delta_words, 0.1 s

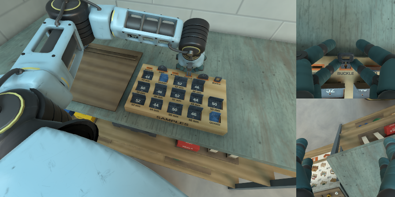R 464 279 -63, 0 100 0, -81 0 59, 112, tips 19 -66 131, 19 66 131, -19 66 131, -19 -66 131. L 167 397 427, 24 85 46, 96 -14 -24, 30, tips 19 23 131, 19 -23 131, -19 -15 131, -19 16 132. Base. Head 36 56. Camera 465, 0 83 56, 100 0 0

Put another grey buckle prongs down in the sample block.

R right 0 tipaway 0t500500500i500500500r500500500 L right 1 up 2 near 8 tipaway 10 cw 2 tipleft 1 close 1i500501500m500506498r500494497 B500500500
